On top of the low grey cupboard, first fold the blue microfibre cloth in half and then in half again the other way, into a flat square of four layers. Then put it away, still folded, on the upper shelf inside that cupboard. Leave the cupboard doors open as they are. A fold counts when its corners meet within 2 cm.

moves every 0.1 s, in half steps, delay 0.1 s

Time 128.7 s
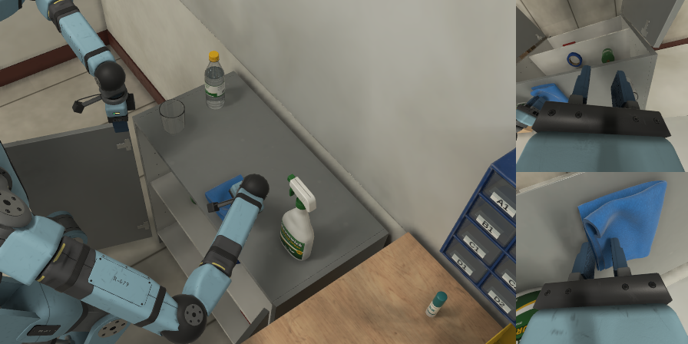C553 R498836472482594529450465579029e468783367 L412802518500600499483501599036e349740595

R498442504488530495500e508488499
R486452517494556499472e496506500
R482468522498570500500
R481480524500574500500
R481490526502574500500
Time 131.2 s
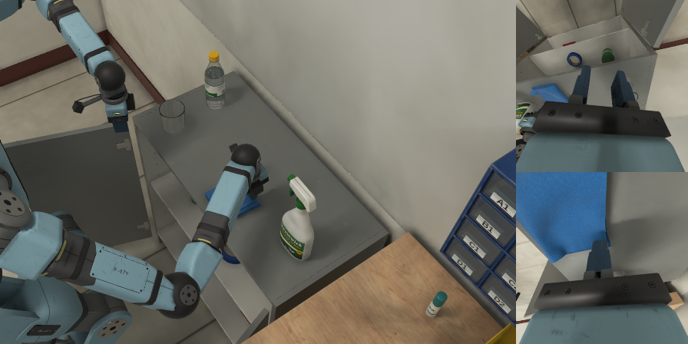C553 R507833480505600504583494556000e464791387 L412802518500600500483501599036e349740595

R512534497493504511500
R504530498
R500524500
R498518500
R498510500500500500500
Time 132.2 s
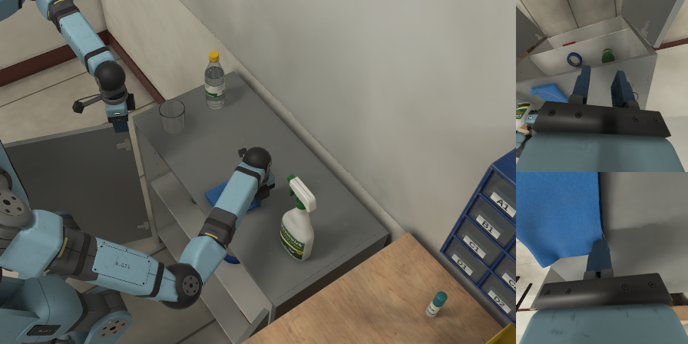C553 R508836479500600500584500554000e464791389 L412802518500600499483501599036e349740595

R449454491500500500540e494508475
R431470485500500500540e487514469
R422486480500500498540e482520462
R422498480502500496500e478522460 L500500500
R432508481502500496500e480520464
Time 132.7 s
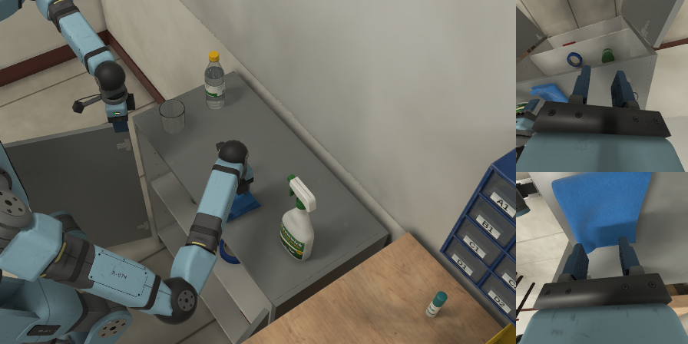C553 R489827475502600502584497555050e461794379 L412802518500600499483501599036e349740595

R449508485502500496500e483514470
R473506491
hold
R500502500500500500500
hold
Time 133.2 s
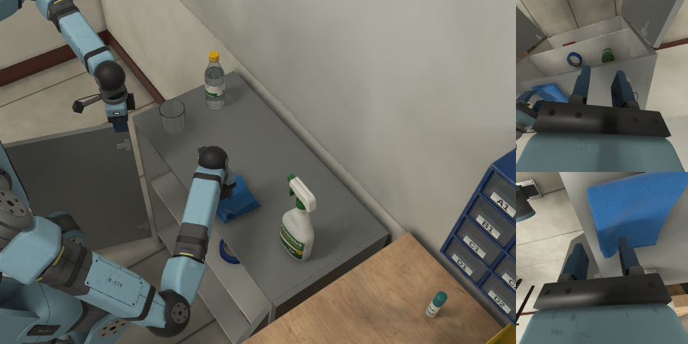C553 R482828473504600503584495555050e459796375 L412802518500600499483501599036e349740595

R500504500
R500520500500500502500
R500538500
R498546500498500502500
R500544500
R500534500
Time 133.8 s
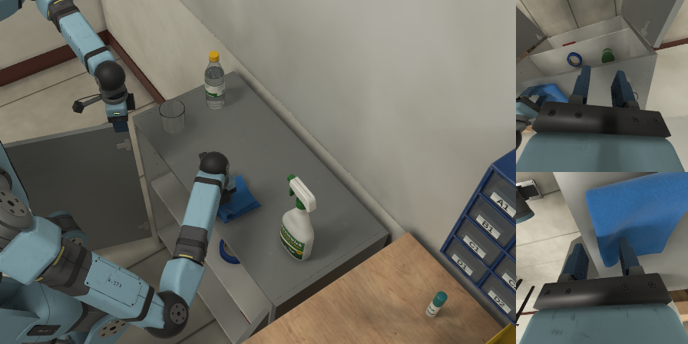C553 R482835473503600502584496555050e457798375 L412802518500600499483501599036e349740595

R500526498
R499514492500496500500
R496508479500490500500
R495508465504484496500e494500457
R492508455509478491500
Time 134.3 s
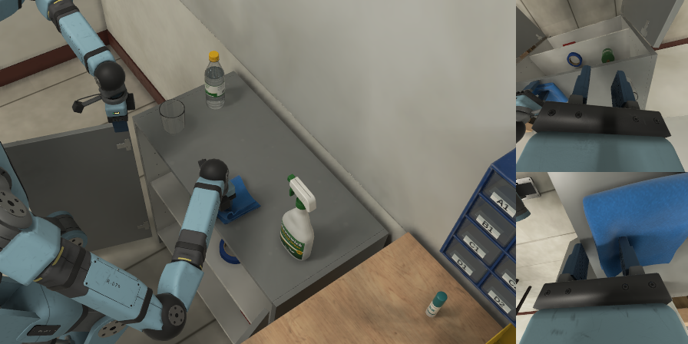C553 R482841471503600502582496557051e456798373 L412802518501600499483501599036e349740595

R493510447514476483500
R493512447520476478500
R495514453525478474500
R496514461529480473500
R497512472531486475500
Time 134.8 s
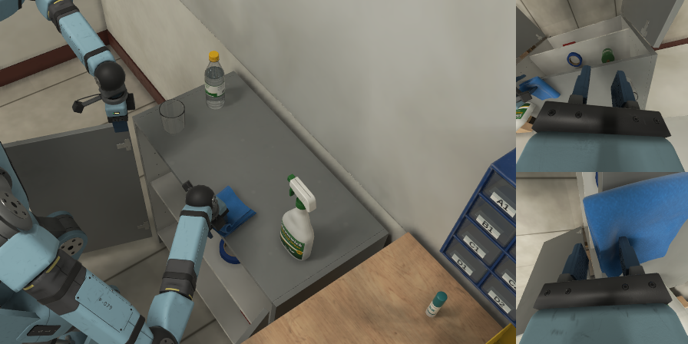C553 R480842459519596521565472570051e453795351 L412802518500600499483501599036e349740595

R498512480528494477500
R499510488524498480500
R499508492520500484500
hold
R500506498502500498500
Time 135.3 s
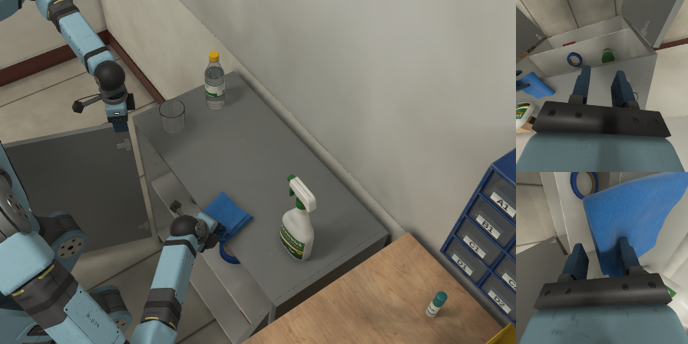C553 R480844454536582545551442564051e445793336 L412802518500600499483501599036e349740595

hold
hold
R504500502498500500487
R506498505498500500475
R507496507
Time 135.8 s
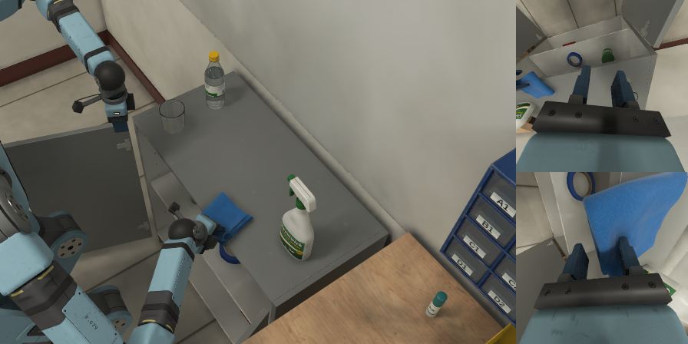C553 R480844454537581546550441563050e445793336 L412802518500600500483501599036e349740595

R507496509500500502462
R505498507
R506502505498502502493
R509502507500502502493
R509502509500500500494
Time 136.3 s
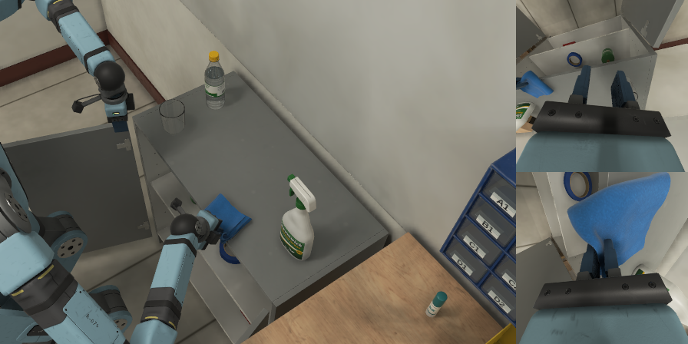C553 R481842456537581546551441563011e446793338 L412802518501600500483501599036e349740595

R505500507500500500495
R506502505500500500495
R504500504500500502495
R504496502500500500495
R504488502
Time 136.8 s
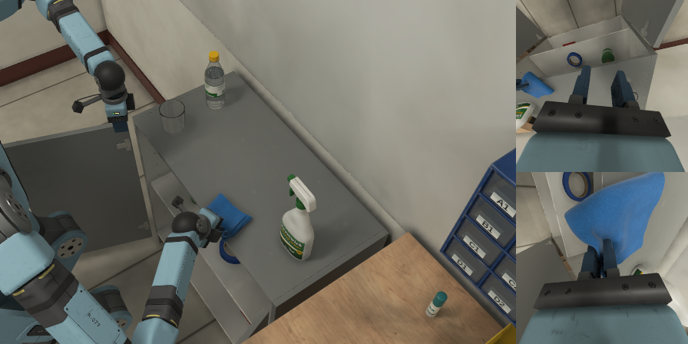C553 R482841457537581546551441563009e447793338 L412802518500600500483501599036e349740595

R502478502500498500500
R502474502
R500478500
R500486500
hold
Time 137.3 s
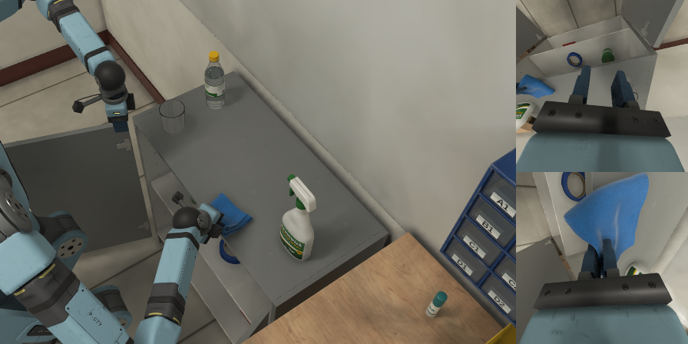C553 R482836457536581546551442564009e448792338 L412802518500600499483501599036e349740595

hold
hold
R496480496500498500500
R491458491500494500500
R484448480498494500500
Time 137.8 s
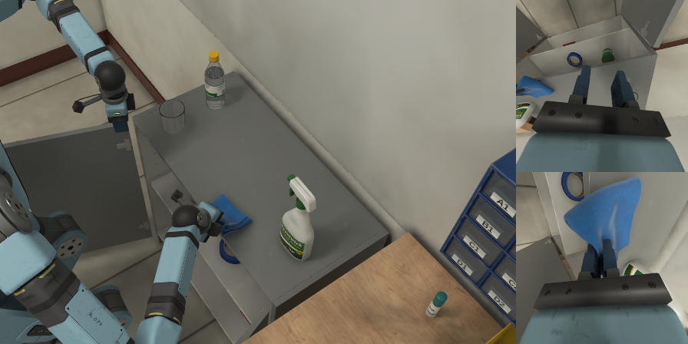C553 R482832457536581546550442564009e449791337 L412802518500600499483501599036e349740595

R473450469498494502500
R460462456
R453476445498498502500
R452486437498498502500
R456502435498498502500
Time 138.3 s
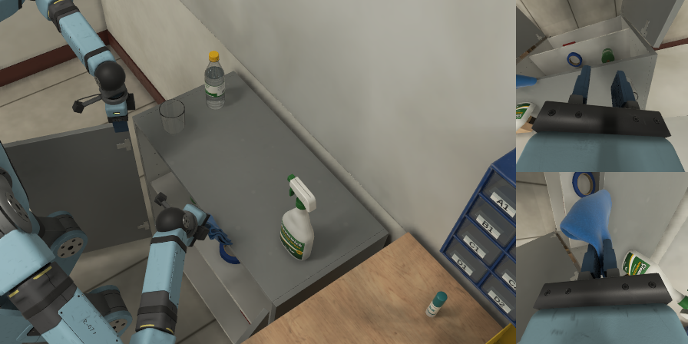C553 R471821443533583546548444567009e449778323 L412802518500600499483501599036e349740595

R473540451498498502500
R489576469498498502500
R498582482
R501564490498498500500
R500534496
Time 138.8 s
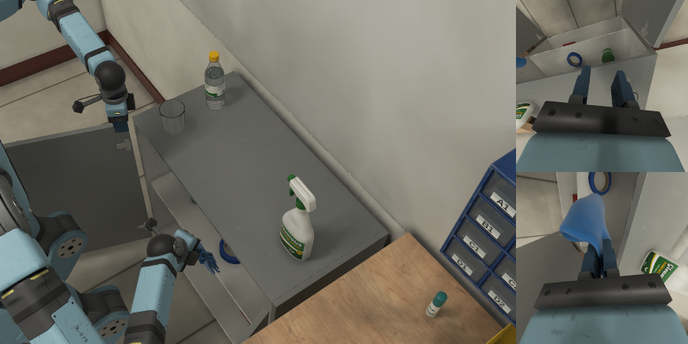C553 R467836435531584545548445568009e444776317 L412802518500600499483501599036e349740595

hold
hold
hold
hold
R500504500 L500504500
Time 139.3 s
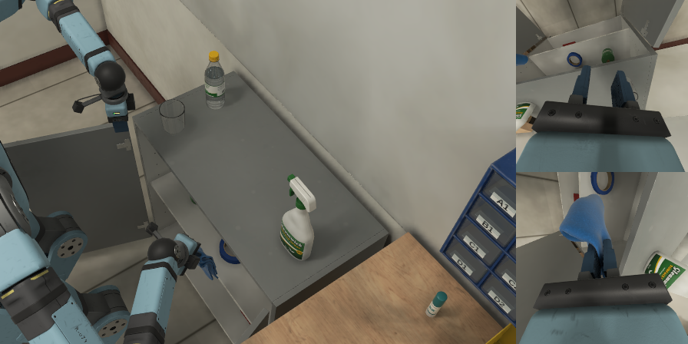C553 R467839435531584545548445569009e443777317 L412802518500600500483501599036e349740595

R500514500e496516500 L500514500e500514500
R500524500e496528500 L500524500e500526500
R500534500e500536500 L500534500e500534500
R502542500e500540500 L500542500e500540500
R500552500e498546502 L500552500e500548498
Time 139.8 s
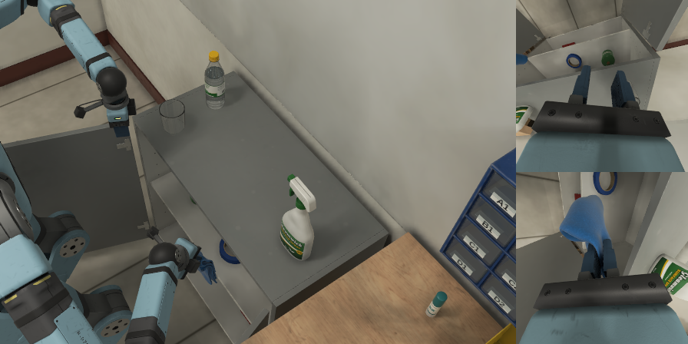C553 R467847435531584545548445569009e442785317 L412810518500600499483501599036e349747595

R500548500e498544502 L500550500e500546498
R500542500e500542500 L500544500e500542500
R500540500e502540500 L500538500e500540500
R500542500e500542500 L500540500e500540500
R500542500e500542500 L500542500e500540500
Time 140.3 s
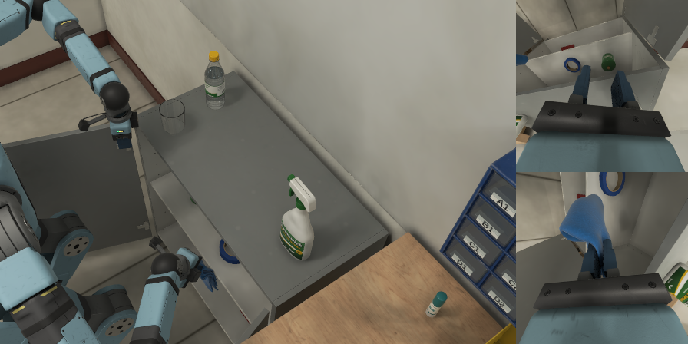C553 R467858435531584545548445569009e442795317 L412821518500600499483501599036e349757594

R500542500e500542500 L500542500e500542500
R500538500e502540500 L500538500e500542500
R500538500e502540500 L500538500e500542500
R500540500e500540500 L500540500e500540500
R500542500e500540500 L500542500e500540500
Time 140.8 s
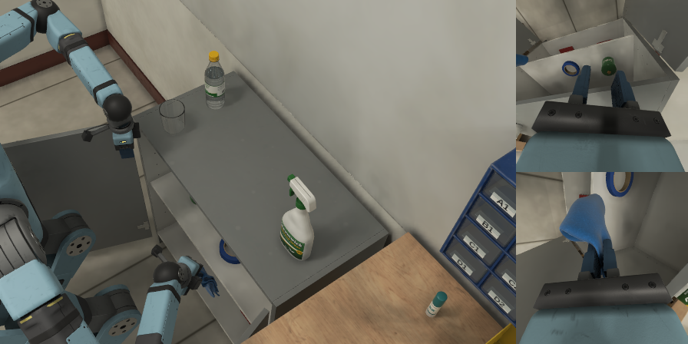C553 R467870435531584545548445569009e442809317 L412834518500600499483501599036e349771595

R500540500e500540500 L500540500e500540500
R500540500e500540500 L500542500e500542500
R500538500e502538500 L500538500e500538500
R500538500e502540500 L500538500e500538500
R500542500e500542500 L500542500e500542500
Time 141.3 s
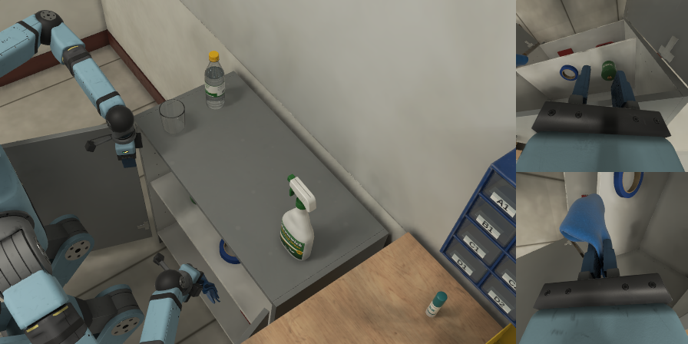C553 R467880435531584545548445569009e442817317 L412843518500600499483501599036e349780594

R500540500e500540500 L500540500e500542500
R500532500e502536498 L500532500e500536500
R500520500e504526498 L500520500e500526502
Re502514498
R500502500 L500502500
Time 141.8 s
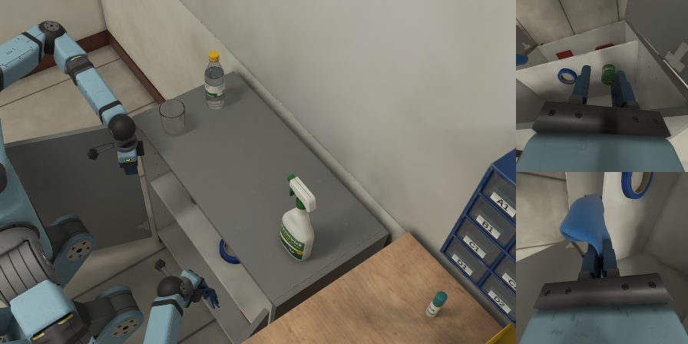C553 R467888435531584545548445569009e443828317 L412852518500600500483501599036e349790595

hold
hold
hold
hold
hold
Re480518500
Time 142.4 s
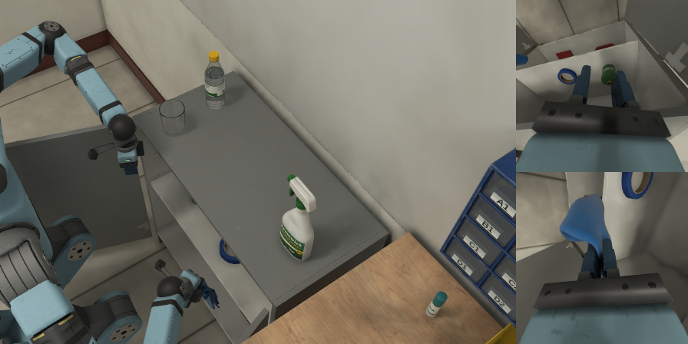C553 R467889435531584545548445569009e442828317 L412852518500600500483501599036e349790595

Re458538498
Re446548501
Re441550504
Re439552508
Re434554513
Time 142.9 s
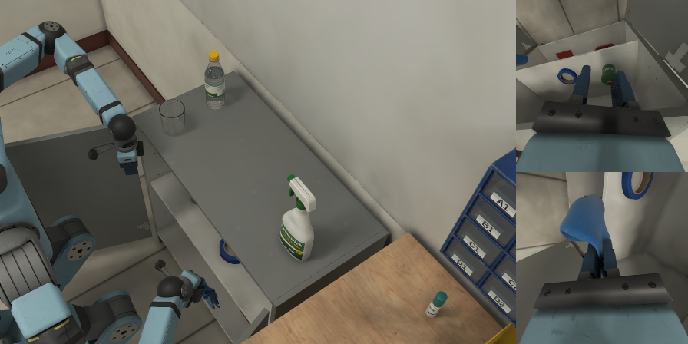C553 R467889435531584545548445569009e428840318 L412852518500600499483501599036e349790595

Re432554517
Re442544518
hold
hold
hold
